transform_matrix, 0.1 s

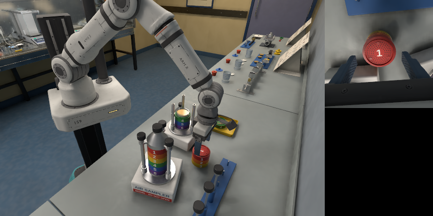R 530 347 94, -1 0 -100, 42 -91 -1, 83. Base. Camera 896 -47 613, -72 42 -56, 51 86 0
matrix: 0.908 0.418 -0.010 0.530 0.418 -0.908 0.004 0.347 -0.008 -0.008 -1.000 0.094; gripper: 0.083
base: 0.000 0.000 0.000

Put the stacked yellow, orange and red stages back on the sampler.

matrix: 0.908 0.418 -0.007 0.530 0.418 -0.908 0.005 0.347 -0.004 -0.007 -1.000 0.090
